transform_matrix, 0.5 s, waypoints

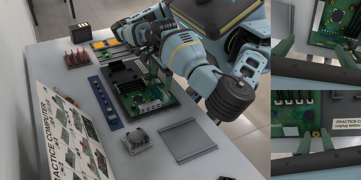R 309 -66 44, 1 0 -100, 20 -98 0, 27. L 383 134 172, 0 0 -100, 1 -100 0, 102. Base. Camera 739 734 732, -29 -69 -66, -92 40 -2
right matrix: 0.980 0.198 0.012 0.309 0.198 -0.980 -0.002 -0.066 0.012 0.004 -1.000 0.044; gripper: 0.027
left matrix: 1.000 0.009 -0.001 0.383 0.009 -1.000 0.000 0.134 -0.001 0.000 -1.000 0.172; gripper: 0.102
base: 0.000 0.000 0.000

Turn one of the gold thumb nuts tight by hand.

right matrix: 0.686 0.728 0.007 0.309 0.728 -0.686 -0.001 -0.066 0.004 0.006 -1.000 0.045
